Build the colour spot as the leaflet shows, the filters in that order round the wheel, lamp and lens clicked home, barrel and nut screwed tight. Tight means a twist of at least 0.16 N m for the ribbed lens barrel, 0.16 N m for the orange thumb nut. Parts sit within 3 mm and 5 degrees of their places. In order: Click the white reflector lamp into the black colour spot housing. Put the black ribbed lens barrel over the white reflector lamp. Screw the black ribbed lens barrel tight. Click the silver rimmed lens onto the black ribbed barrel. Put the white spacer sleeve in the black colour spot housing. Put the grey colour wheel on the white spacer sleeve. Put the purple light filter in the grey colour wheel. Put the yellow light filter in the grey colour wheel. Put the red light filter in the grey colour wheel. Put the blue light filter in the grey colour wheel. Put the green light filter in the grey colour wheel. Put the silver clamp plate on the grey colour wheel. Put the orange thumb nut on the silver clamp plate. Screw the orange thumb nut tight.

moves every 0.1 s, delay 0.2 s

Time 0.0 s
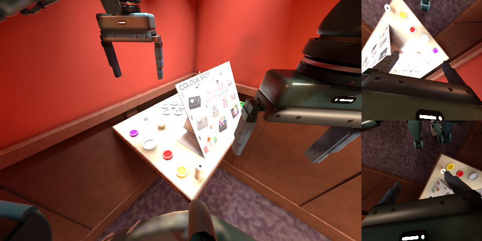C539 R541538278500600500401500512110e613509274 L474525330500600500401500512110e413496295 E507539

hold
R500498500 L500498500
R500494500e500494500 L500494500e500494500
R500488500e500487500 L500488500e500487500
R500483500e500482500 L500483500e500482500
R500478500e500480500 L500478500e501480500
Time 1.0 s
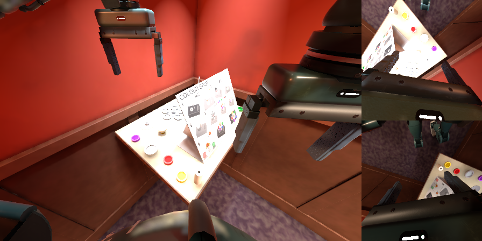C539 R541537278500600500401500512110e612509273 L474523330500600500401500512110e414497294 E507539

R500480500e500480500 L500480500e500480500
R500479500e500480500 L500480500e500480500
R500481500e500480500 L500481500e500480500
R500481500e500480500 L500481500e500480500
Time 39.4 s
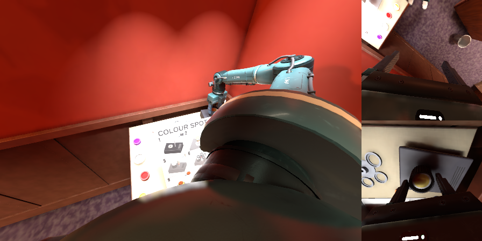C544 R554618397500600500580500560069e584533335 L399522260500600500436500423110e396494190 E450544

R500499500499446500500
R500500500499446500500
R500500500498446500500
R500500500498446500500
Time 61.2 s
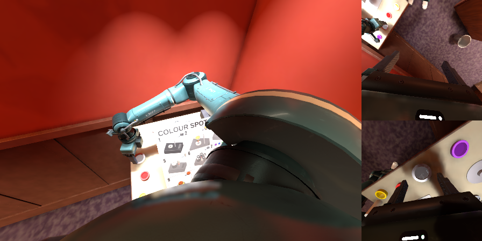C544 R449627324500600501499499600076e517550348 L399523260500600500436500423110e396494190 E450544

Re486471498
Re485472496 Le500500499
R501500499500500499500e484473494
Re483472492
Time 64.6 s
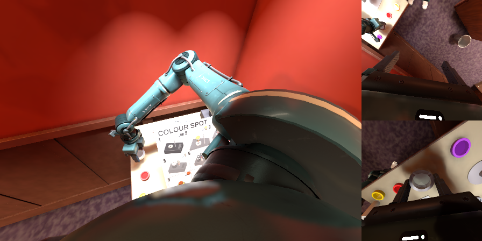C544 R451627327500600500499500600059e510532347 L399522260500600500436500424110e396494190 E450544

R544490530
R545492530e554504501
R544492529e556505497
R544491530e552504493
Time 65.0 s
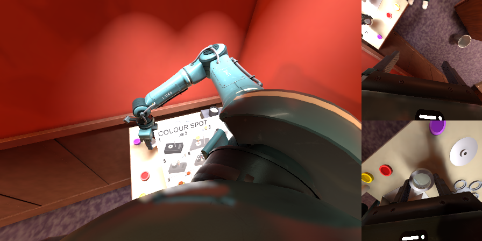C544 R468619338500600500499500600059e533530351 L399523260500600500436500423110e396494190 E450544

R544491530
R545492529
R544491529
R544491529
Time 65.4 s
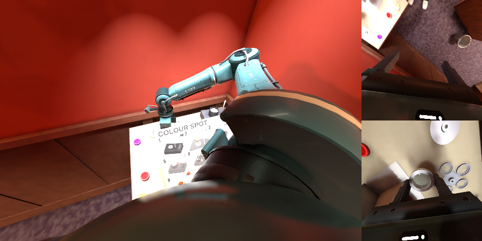C544 R487616351500600500499500600059e557532349 L399523260500600500436500423110e396494190 E450544

R544491530
R544491529500500499500
R544491529e527509482
R545491529e523510482
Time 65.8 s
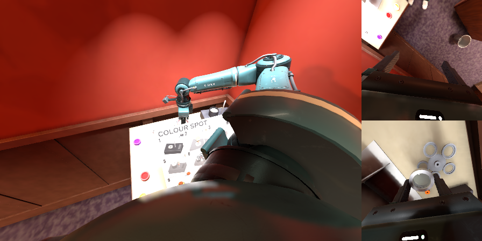C544 R507612364499600500499500600059e575535341 L399523260500600500436500423110e396494190 E450544

R545491530e518509483
R544491529
R544492529500500499500
R544492529
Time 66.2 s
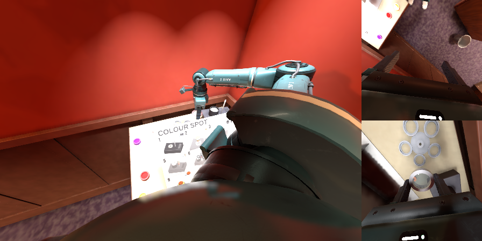C544 R527607377499600500498500600059e586537333 L399522260500600500436500423110e396494190 E450544

R544492529
R542494528
R533503522
R522511514
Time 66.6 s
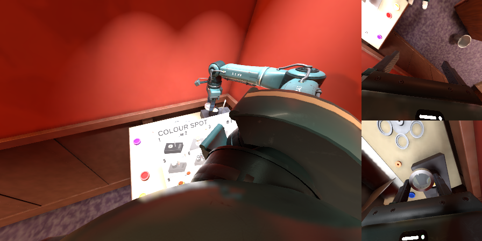C544 R546603390499600499498501600059e590539329 L399522260500600500436500423110e396494190 E450544

R511510507
hold
hold
hold
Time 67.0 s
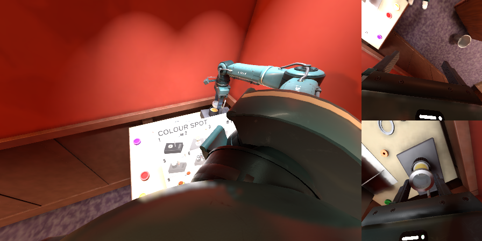C544 R557606397500600500498500600059e589538330 L399522260500600500436500423110e396494190 E450544

R494508500
R490515499
R492515499
R497512500
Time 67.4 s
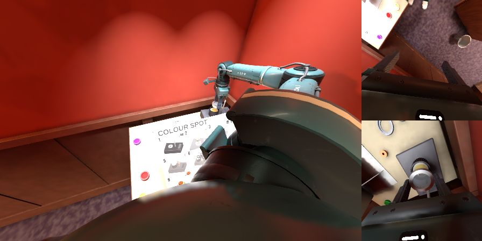C544 R557606397500600500498500600059e589538330 L399522260500600500436500423110e396494190 E450544

R500510500
R500509500
hold
hold
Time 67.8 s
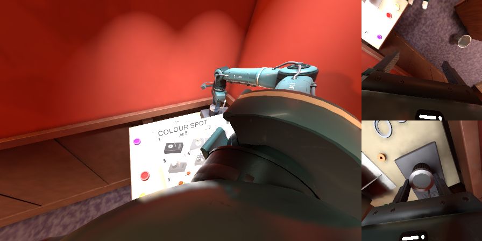C544 R554613397500600500499500600059e587537332 L399522260500600500436500423110e396494190 E450544

R499503500
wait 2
R499501500
R499499500
R499498500
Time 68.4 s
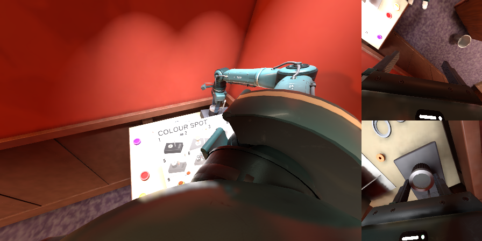C544 R554614397500600501499499600059e587537333 L399522260500600500436500423110e396494190 E450544

hold
hold
R500500500500500500500
hold
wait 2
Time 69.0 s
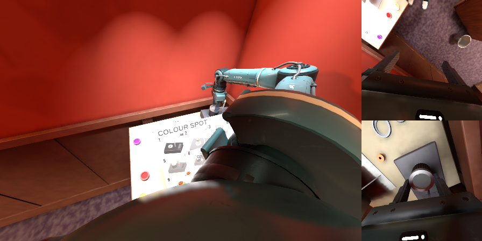C544 R554614397500600501499499600059e587537332 L399522260500600500436500423110e396494190 E450544

R500500500500500500515
R500500500500500500512
hold
hold
R500493500
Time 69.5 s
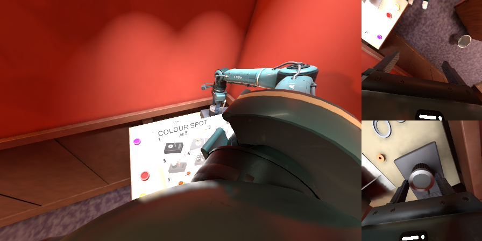C544 R554614397500600501499499600071e587537332 L399522260500600500436500423110e396494190 E450544

R499478500499500499500
R498463499
R496452496
R493448491500501500473
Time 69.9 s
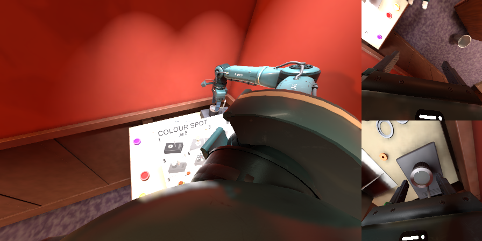C544 R554607397500600500498500600071e587537331 L399522260500600500436500423110e396494190 E450544

R489449485
R486454478
R481459471500500500500e504505495
R477466465e504507495
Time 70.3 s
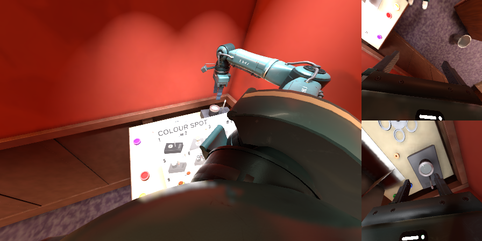C544 R550585391500600500499500600056e590538329 L399522260500600500436500423110e396494190 E450544

R474474461
R472481457
R470487455
R469491454
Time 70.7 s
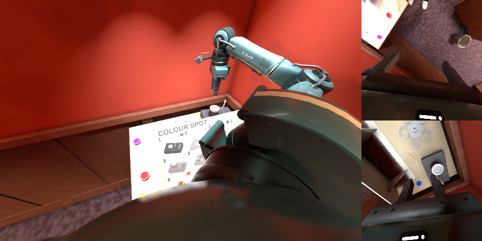C544 R540571375500600501499499600044e592540326 L399523260500600500436500423110e396494190 E450544

R469493453
R469493453499500501500
R469493453
R469494453
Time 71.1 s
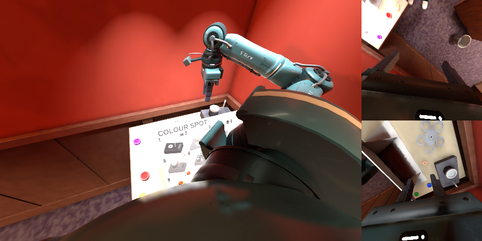C544 R527567355501600500499500600044e592539327 L399523260500600500436500423110e396494190 E450544

R469494453
R469494453499500501500
R469494453
R468493453
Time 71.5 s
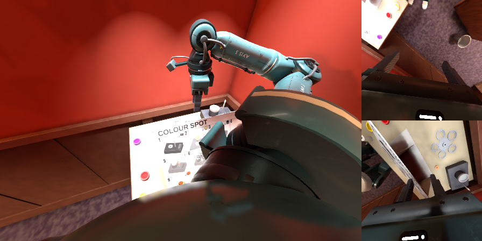C544 R514564335500600501499499600044e586535333 L399523260500600500436500423110e396494190 E450544

R469493452e457473523
R469494452e452467519
R470494452499500501500
R470495452
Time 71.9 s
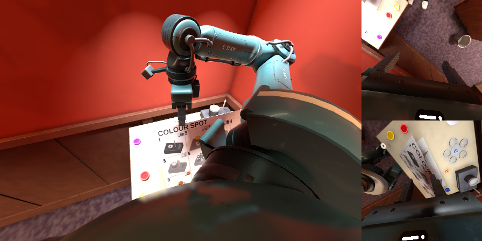C544 R501560315500600501499499600044e570526343 L399523260500600500436500423110e396494190 E450544

R469498452
R469504452e433470498
R470512453e433476492
R473521456498499501500e436485488
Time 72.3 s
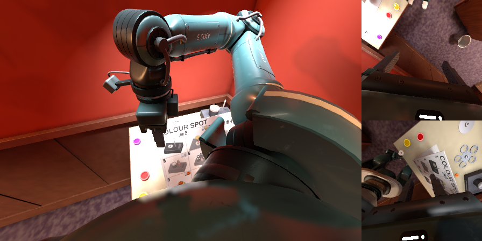C544 R488559294500600501499499600044e544511347 L399522260500600500436500423110e396494190 E450544

R477532461
R482541468
R487548476
R491552484
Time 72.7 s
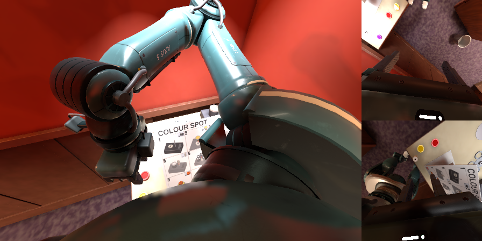C544 R477570277500600501498499600044e516504343 L399522260500600500436500423110e396494190 E450544

R496555490e471527496
R499556494e476530496
R500556497499500500500e481534498
R501552498e485535498
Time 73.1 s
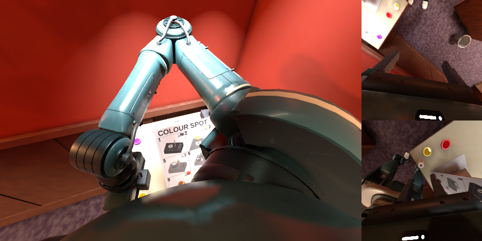C544 R474593272500600501499499600044e498513339 L399522260500600500436500423110e396494190 E450544

R502544499e489531497
R501532499e493523498
R500516499e497512499
R500504500e500502501
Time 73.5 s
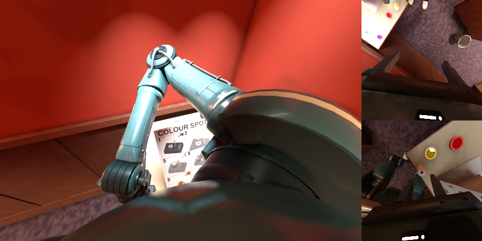C544 R474614271501600500499500600044e491528337 L399522260500600500436500423110e396494190 E450544

hold
hold
R501510500
R502520500
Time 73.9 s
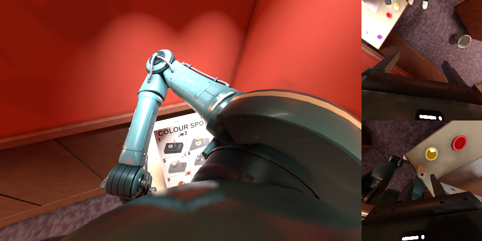C544 R474616271500600500499500600044e490531337 L399522260500600500436500423110e396494190 E450544

R501522500
R500519501
R501517500
R501515500
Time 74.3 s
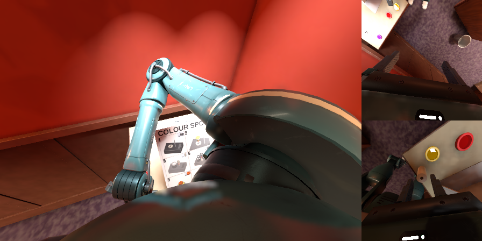C544 R474624271500600500499500600044e490536337 L399522260500600500436500423110e396494190 E450544

R500509500
hold
hold
hold
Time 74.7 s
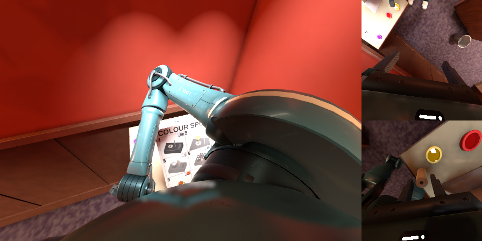C544 R474629272500600500499500600044e489541336 L399522260500600500436500423110e396494190 E450544

R500500500499500500460
R500500500499500500460
R500500500500500500462
hold
hold
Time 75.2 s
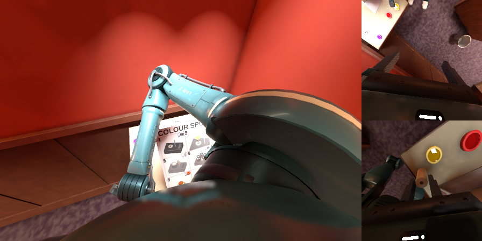C544 R474629272500600499499501600029e490541337 L399522260500600500436500423110e396494190 E450544

hold
R500491500e499491500
R500476500e500479501
R499461500
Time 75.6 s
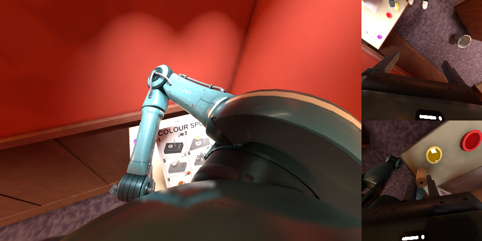C544 R474629271500600500499500600025e490541336 L399522260500600500436500423110e396494190 E450544

R499451501
R500447502
R500445502
R502446503e519461502
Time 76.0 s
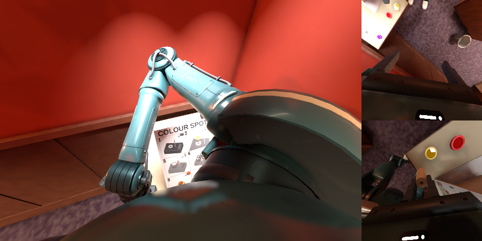C544 R474614271500600500499500600025e492529338 L399523260500600500436500423110e396494190 E450544

R504446506
R507448511
R511450516501500500500
R516454523
